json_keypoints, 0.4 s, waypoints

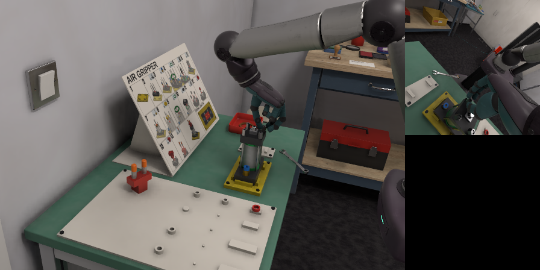R 470 -62 150, 0 0 -100, -97 -26 0, 9, tips 13 34 123, 23 56 125, 6 61 125, -10 43 56, -22 42 51. Base. Camera 344 881 588, 27 -85 -46, -94 -33 6
{"arm": {"points": [470.5, -61.7, 270.4, 484.2, -58.2, 150.3, 456.1, -65.8, 150.4], "thumb": [13.4, 34.3, 123.3], "index": [22.8, 56.1, 124.7], "middle": [5.8, 60.8, 125.2], "ring": [-10.2, 42.8, 55.5], "little": [-22.0, 42.0, 50.6]}, "base": [0.0, 0.0, 0.000]}

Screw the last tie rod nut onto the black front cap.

{"arm": {"points": [470.4, -62.5, 281.9, 486.6, -49.9, 162.1, 456.0, -73.8, 161.7], "thumb": [13.3, 24.4, 125.8], "index": [22.8, 56.0, 124.7], "middle": [5.9, 60.6, 125.1], "ring": [-10.4, 43.1, 55.2], "little": [-21.6, 42.0, 50.7]}, "base": [0.1, 0.0, 0.000]}
